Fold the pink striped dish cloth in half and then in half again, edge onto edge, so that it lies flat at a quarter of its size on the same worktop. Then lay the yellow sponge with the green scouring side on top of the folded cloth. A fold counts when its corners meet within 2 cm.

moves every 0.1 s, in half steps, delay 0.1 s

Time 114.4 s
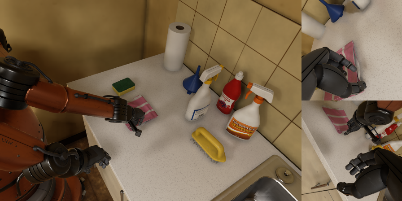C547 R471658324500600500564500577027t513519605i518559605m503559605r489559602e413551291 L501685382500600499446499416013t513479604i513443605m505463562r492466555e431591337

L494522501495488503500t500499500i500499500m500500501
L496520502495492503500i499500500
L496514505
L496512505499498502500t500501500
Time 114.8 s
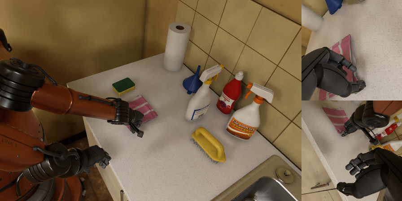C547 R471658324500600500564500577027t513519605i518559605m503559605r489559602e413551291 L500689382498600496451496413012t513478604i513443605m505464563r492466556e433593337

L496510505497498500500
L497506503496498502500
L499504504
L499502502499500502500
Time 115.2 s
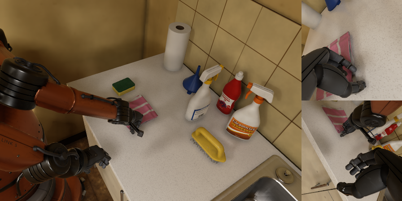C547 R471658324500600500564500577027t513519605i518559605m503559605r489559602e413551291 L500690383497600494453493412012t513478604i513444605m505464563r492466556e435593339

hold
Li500499501
Li500499501
L499498502
L500488500
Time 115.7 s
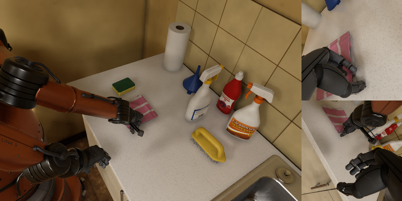C547 R471658324500600500564500577027t513519605i518559605m503559605r489559602e413551291 L499690383497600494453493412012t513478604i513444605m505463563r492466556e435592339

L503484500i500499500
L506486499
L506490499
hold
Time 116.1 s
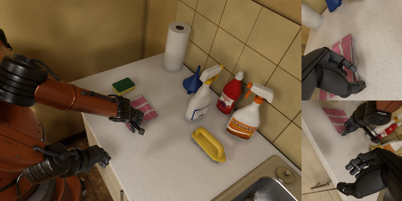C547 R471658324500600500564500577027t513519605i518559605m503559605r489559602e413551291 L500688383496600494452493412013t513478604i513443606m505463563r492466556e434591339

hold
Li500502499
Lt500496500i500506499m500500499r500500499
Lt500498500i500502500r501500500
Lt500496499i500504499r500500499
Lt500501500i500499500r500500501
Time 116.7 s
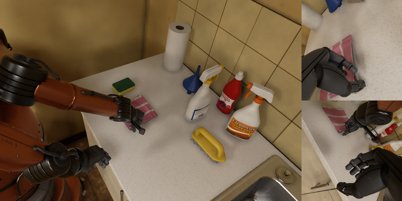C547 R471658324500600500564500577027t513519605i518559605m503559605r489559602e413551291 L500687383496600494452493412008t513476604i513446605m505463562r492466555e434591340

Lt500501500
Lt500501501
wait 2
L500506503501498498500
L501514506504496498500
L501514506504496498500
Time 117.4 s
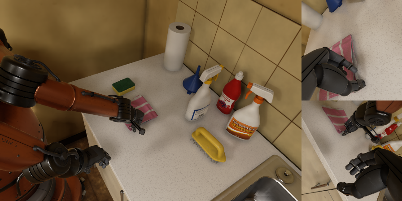C547 R471658324500600500564500577027t513519605i518559605m503559605r489559602e413551291 L501689383497600495454495411009t513476605i513446605m505463562r492466556e434593339

L499510504501496498500
L497506503
L499504502
L499502502
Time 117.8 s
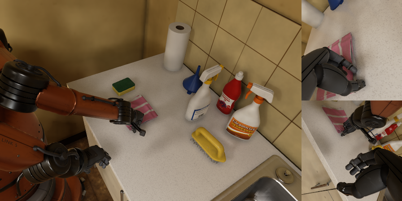C547 R471658324500600500564500577027t513519605i518559605m503559605r489559602e413551291 L501690384498600496455495411009t513476605i513446605m505463562r492466556e434595338

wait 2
L497502500497514503500i499499501
L497502503495530503500
L498504506493534505500i499499501
L498504506491534508500
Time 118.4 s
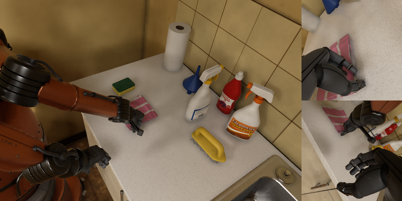C547 R471658324500600500564500577027t513519605i518559605m503559605r489559602e413551291 L500690384496600494443493418008t513476605i513447605m505463562r492466556e437588344

L496504505490534509500i500497501
L496504505490532509500
L496504502494530508500
L496504502497528503500i499496500
